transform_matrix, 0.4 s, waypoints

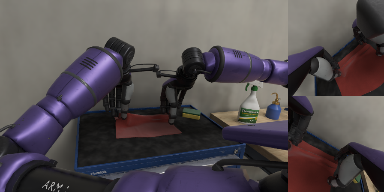R 826 145 35, 1 2 -100, 99 -15 1, 92, tips 26 23 218, 36 141 219, 7 141 219, -21 142 213, -48 146 191. L 821 378 62, -1 -2 -100, -99 12 0, 0, tips 26 -71 218, 37 -93 221, 7 -88 219, -22 -88 213, -48 -92 191. Camera 12 541 431, 90 -29 -32, -29 -96 5
right matrix: 0.152 0.988 0.011 0.826 0.988 -0.152 0.015 0.145 0.017 0.009 -1.000 0.035; gripper: 0.092; thumb: 0.026 0.023 0.218; index: 0.036 0.141 0.219; middle: 0.007 0.141 0.219; ring: -0.021 0.142 0.213; little: -0.048 0.146 0.191
left matrix: -0.119 -0.993 -0.005 0.821 -0.993 0.119 -0.018 0.378 0.018 0.003 -1.000 0.062; gripper: 0.000; thumb: 0.026 -0.071 0.218; index: 0.037 -0.093 0.221; middle: 0.007 -0.088 0.219; ring: -0.022 -0.088 0.213; little: -0.048 -0.092 0.191

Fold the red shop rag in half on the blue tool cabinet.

right matrix: 0.152 0.988 0.011 0.826 0.988 -0.152 0.016 0.146 0.018 0.008 -1.000 0.023; thumb: 0.026 0.022 0.218; ring: -0.022 0.142 0.213; little: -0.048 0.145 0.191
left thumb: 0.029 -0.098 0.208; index: 0.035 -0.075 0.214; middle: 0.007 -0.083 0.216; little: -0.048 -0.093 0.191
